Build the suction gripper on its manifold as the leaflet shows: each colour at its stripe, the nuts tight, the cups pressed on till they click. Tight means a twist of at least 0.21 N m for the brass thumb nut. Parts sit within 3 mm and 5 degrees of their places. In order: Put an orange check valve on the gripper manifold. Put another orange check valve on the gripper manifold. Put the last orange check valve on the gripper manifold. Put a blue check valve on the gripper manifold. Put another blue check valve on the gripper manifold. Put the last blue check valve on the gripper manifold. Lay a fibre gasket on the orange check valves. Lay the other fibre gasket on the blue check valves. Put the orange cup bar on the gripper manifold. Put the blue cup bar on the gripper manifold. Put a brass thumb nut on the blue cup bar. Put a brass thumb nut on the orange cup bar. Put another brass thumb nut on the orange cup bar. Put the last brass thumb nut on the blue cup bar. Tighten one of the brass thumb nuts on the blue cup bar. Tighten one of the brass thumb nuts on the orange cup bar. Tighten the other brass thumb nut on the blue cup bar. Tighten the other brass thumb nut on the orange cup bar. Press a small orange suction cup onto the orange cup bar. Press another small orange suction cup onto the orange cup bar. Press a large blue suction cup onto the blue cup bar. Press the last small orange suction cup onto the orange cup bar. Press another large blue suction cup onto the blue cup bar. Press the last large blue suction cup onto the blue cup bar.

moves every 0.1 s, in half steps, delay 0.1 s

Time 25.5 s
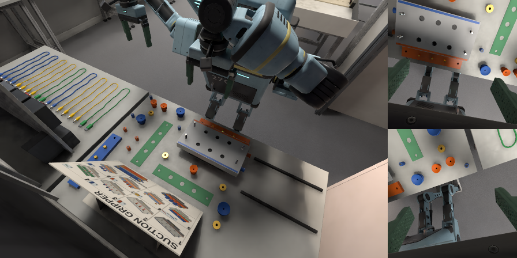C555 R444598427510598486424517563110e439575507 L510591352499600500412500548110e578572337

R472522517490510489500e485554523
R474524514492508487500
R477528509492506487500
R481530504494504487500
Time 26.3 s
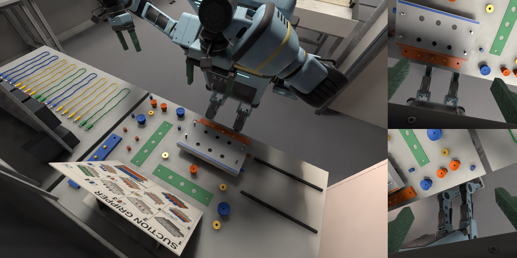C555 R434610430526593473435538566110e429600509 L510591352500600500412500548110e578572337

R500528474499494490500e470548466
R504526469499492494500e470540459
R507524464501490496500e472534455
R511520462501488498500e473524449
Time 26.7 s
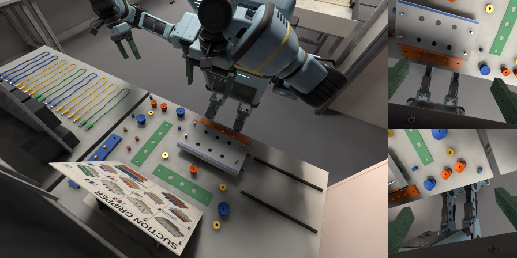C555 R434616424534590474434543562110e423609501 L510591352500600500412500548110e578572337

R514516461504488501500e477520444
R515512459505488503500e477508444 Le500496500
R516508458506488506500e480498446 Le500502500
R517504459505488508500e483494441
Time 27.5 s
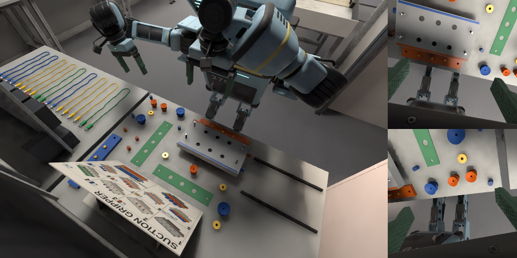C555 R440620408531594486422533553110e416609479 L510591352500600500412500548110e578572337

R515494474506494516500e499468458
R511492479506494516500e501468462
R508492481506494516500e502468468
R507492483505496515500e504468472
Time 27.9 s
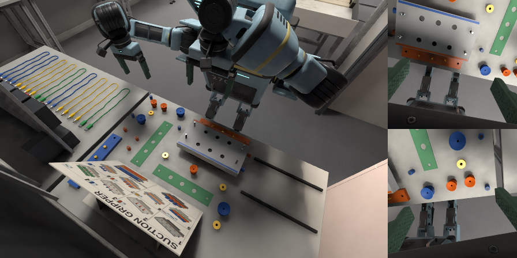C555 R443618401518598494415519549110e415601469 L510591352500600500412500548110e578572337

R505492484505498515500e504470479
R505492489505498515500e506470480
R504492491504498512500e507472483
R501494491503500509500e505478489
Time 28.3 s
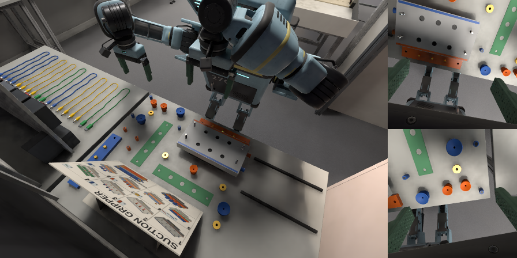C555 R445617398507600498413507548110e416594464 L510591352500600500412500548110e578572337

R500494493502500508500e505482489
R501494496502500508500
R501496498501500506500
R500498500501500503500
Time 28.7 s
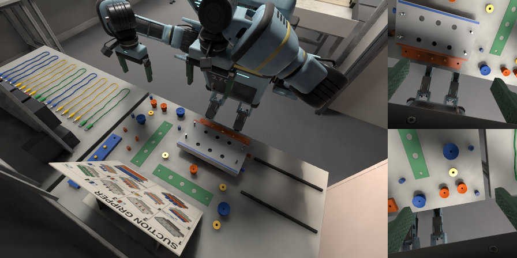C555 R445615397501600500412501548110e417591462 L510591352500600500412500548110e578572337

hold
hold
R489514488500500500460 L495508482e504496501
R476530475500500500460 L492518461e507494500
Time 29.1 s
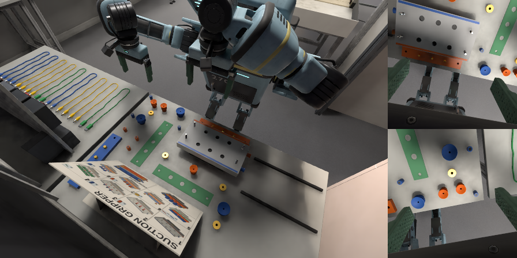C555 R445615397500600500412500548110e417591461 L510591352500600500412500548110e578572337

R462548459500500500460 L486528438e509492501
R450560448500500500460 L480534420e499504497
R445568442500498500460 L479540412e488518492
R443572441500498500467e497518472 L477542411500500500500e487514498
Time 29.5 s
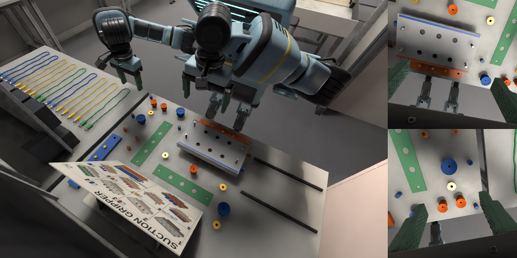C555 R437625389500600500413500549063e416595458 L507596340500600500412500548110e579572337

R447580446499500502500e499520473 L481536423e482508502
R454586450e498526475 L486526438
R460594459e498532475 L491518458
R469596468e497536479 L494512477
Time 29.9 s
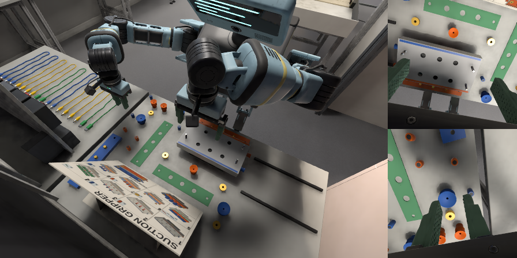C555 R425642377500600501412500548030e416600452 L503604323500600500412500548110e575575337

R480588480e497532486 L497506491
R490570489
R498548496
R499528497
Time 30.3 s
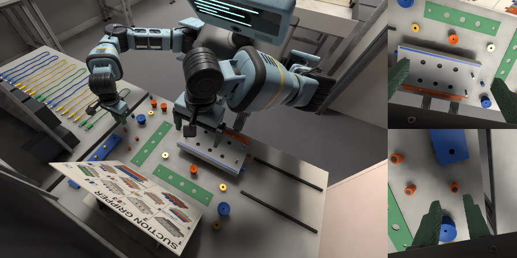C555 R420661372500600500413500548030e415606449 L502606320500600500412500548110e574576337

R498512499
R500504500
hold
hold
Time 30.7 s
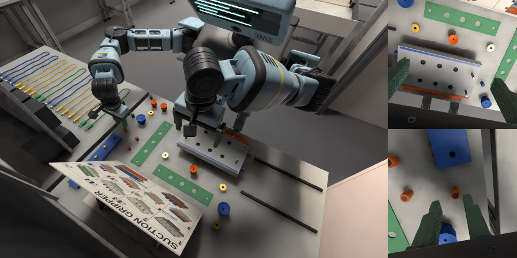C555 R420665372500600500413500548030e415608448 L502606320500600500412500548110e574576337

R499518504
R498536506
R498544506
R498542503
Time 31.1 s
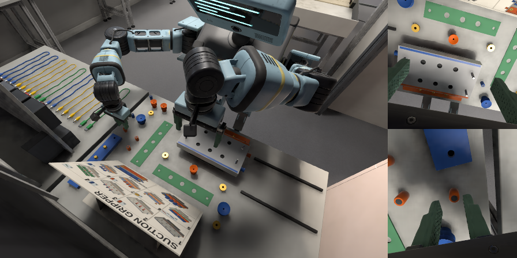C555 R420670373500600500413500548030e415610449 L502606320500600500412500548110e574576337

R499532502
R500520500
R500508500
hold
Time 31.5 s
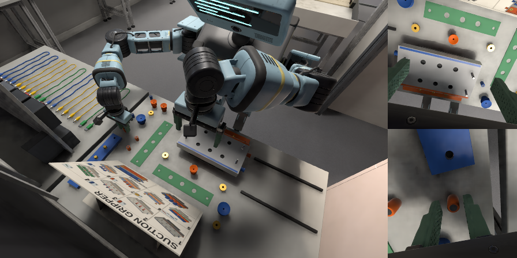C555 R420676373499600500413499549030e415613449 L502606320500600500412500548110e574576337

R500500500500498500478
hold
hold
hold
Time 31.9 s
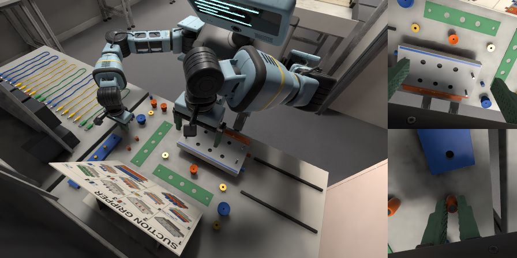C555 R420676373499600500412499548014e415613449 L502606320500600500412500548110e574576337

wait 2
R510484499
R523468498e501480498
R549462494
R575464492
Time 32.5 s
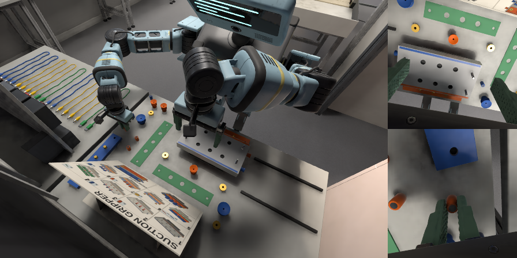C555 R423672373499600500412499548014e415610448 L502606320500600500412500548110e574576337

R590464490 L501500498
R596464489
R598466490e512476460
R599466491e516474453
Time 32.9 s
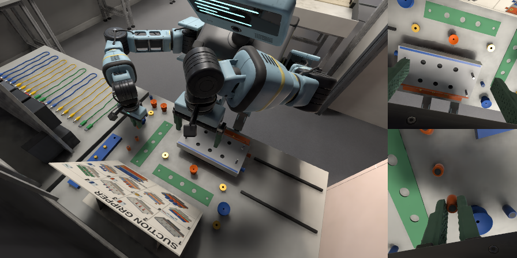C555 R441665370499600500412499548014e416607443 L502606319500600500412500548110e574576337

R599468488e520476451
R599470488e523476446
R599470488
R599468488
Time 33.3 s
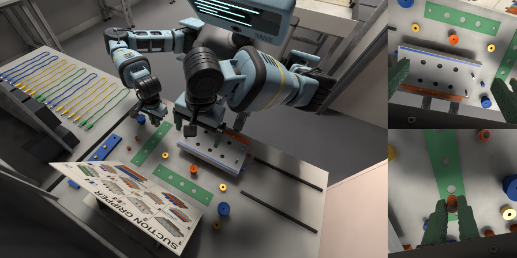C555 R463658368499600500412499548014e421602432 L502606319500600500412500548110e574576337

R599470488500502500500
R599472488e543474437
R600476489e550472437
R600478489e554474440
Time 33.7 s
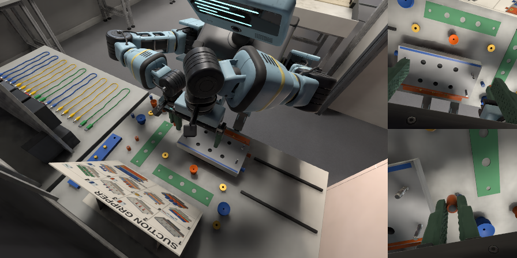C555 R485651365499600500412499548014e429596418 L502606319500600500412500548110e574576337

R601484487e562478438
R600490486
R583506490
R560516492
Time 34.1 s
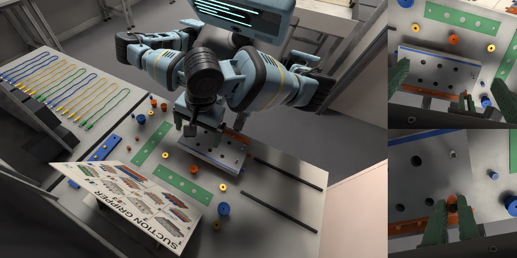C555 R507647362499600501412499548014e443592404 L502606319500600500412500548110e574576337

R534522496
R513520499
R503512499498500499500
hold
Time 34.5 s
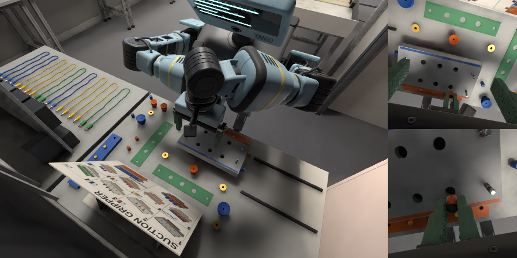C555 R516651361500600501412499548014e449593398 L502606319500600500412500548110e574576337

hold
R501514498499500497500
R502528497
R499532497499500497500
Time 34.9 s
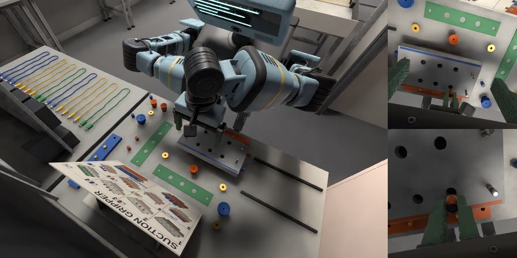C555 R516653361501600500413501548014e449594398 L502606320500600500412500548110e574576337

R500528500
R500522500
R500518500
R500512500
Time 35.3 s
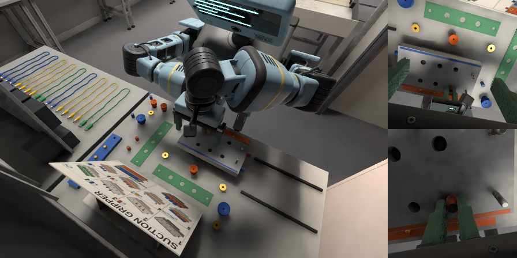C555 R516659360502600500413502549014e448598397 L502606319500600500412500548110e574576337

Re502492501
hold
R500500500
hold
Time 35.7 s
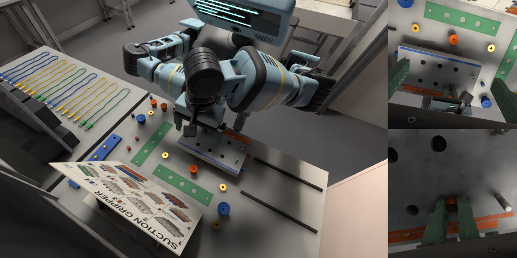C555 R516660360502600499413502548014e448598397 L502606319500600500412500548110e574576337

hold
R500500500500500500514
hold
hold
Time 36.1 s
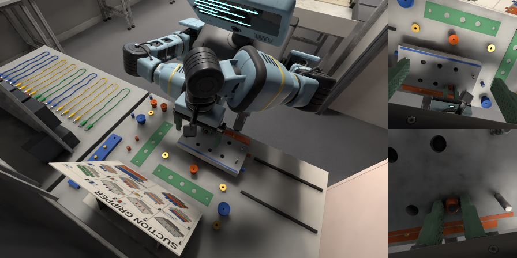C555 R516660360502600500413502548028e448598397 L502606319500600500412500548110e574576337

hold
R500496500
R497480501
R491462499
R474446500
